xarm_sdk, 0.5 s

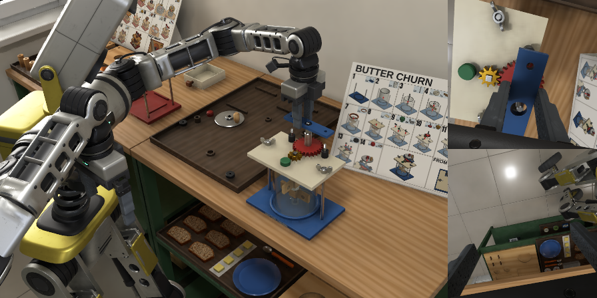R 250 -198 332, 0 0 -100, -91 41 0, 110. L 494 295 246, -1 0 -100, 43 90 0, 30. Base. Camera 756 -806 970, -33 75 -58, 93 35 -7
right.set_servo_cartesian([249.7, -198.3, 331.5, 180.0, -0.2, -114.1])
right.set_gripper_position(850)
left.set_servo_cartesian([494.5, 295.0, 246.3, -180.0, -0.4, 154.5])
left.set_gripper_position(229)
base.move(0.0, 0.0, 0.0)

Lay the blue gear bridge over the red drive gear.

right.set_servo_cartesian([249.5, -198.4, 331.6, 180.0, -0.2, -114.1])
left.set_servo_cartesian([492.7, 295.1, 234.2, -180.0, -0.3, 154.5])
left.set_gripper_position(168)
